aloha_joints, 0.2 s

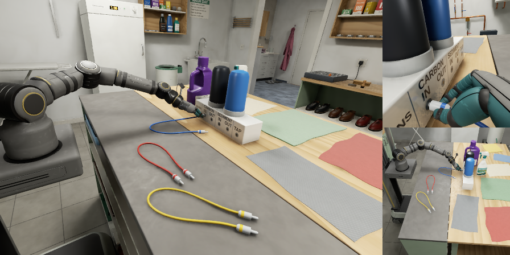R joints 136 -79 115 65 9 32 135, 711 1 895, 76 -3 -64, -4 -100 0, 1, tips 13 31 104, 13 51 105, 5 38 52. Torso joints 529. Base. Camera 164 -713 1248, 52 74 -42, 83 -55 5
[2.368, -1.373, 2.015, 1.140, 0.162, 0.556, 2.363, 0.01, 0.013, 0.031, 0.104, 0.013, 0.051, 0.105, 0.005, 0.038, 0.052, 0.529, 0.000, 0.000, 0.000]

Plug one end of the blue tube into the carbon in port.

[2.397, -1.387, 2.017, 1.085, 0.164, 0.576, 2.363, 0.00, 0.018, 0.054, 0.093, 0.018, 0.028, 0.094, 0.005, 0.038, 0.052, 0.529, 0.000, 0.000, 0.000]
